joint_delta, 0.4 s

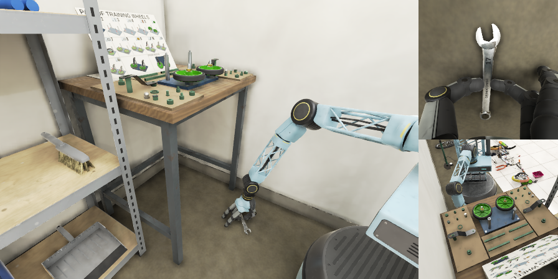R joints 15 95 22 79 -74 20 -10, 685 40 5, 2 6 -100, 42 91 6, 10, tips 0 -20 157, 30 107 170, 0 14 160, -30 108 170. Torso joints 145. Base. Camera 154 719 1012, 70 -53 -49, -59 -81 3

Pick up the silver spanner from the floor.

R496487496512504508506490t500503499i500493504m500496498r500494504 B500500500
